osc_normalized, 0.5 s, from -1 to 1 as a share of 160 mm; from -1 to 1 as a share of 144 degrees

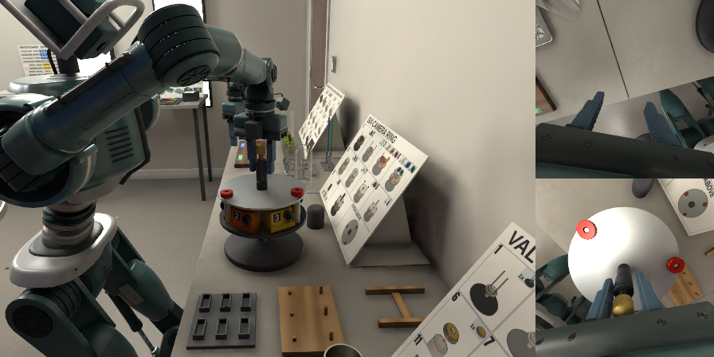R 417 8 220, 0 0 -100, 90 -43 0, 34. L 349 330 197, 0 0 -100, -51 -86 0, 62. Base. Camera 424 -774 505, 1 93 -37, 100 -2 -2

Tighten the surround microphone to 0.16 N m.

[0.006, -0.001, 0.001, 0.000, 0.000, 0.416, 0.39, 0.000, 0.000, 0.000, 0.000, 0.000, 0.000, -0.13, 0.000, 0.000, 0.000]
